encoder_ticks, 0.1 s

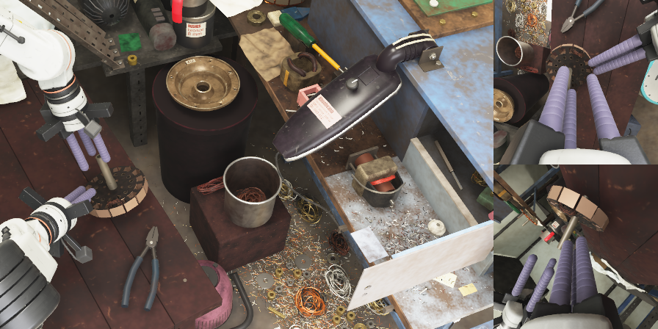R joints 133 8 44 129 -7 49 24, 532 133 522, 62 63 -47, -20 -45 -87, 9. L joints 163 20 13 116 0 -44 -38, 562 167 588, 20 -29 -94, -88 -48 -4, 35. Torso joints 240. Camera 408 -729 1723, 30 54 -79, 92 -39 9
3566,2144,2547,3521,1970,2603,2327,9,3903,2275,2193,3368,2053,1550,1612,35,240

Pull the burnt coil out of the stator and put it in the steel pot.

3501,2098,2563,3512,1884,2764,2323,0,3890,2291,2221,3369,2040,1556,1577,35,240
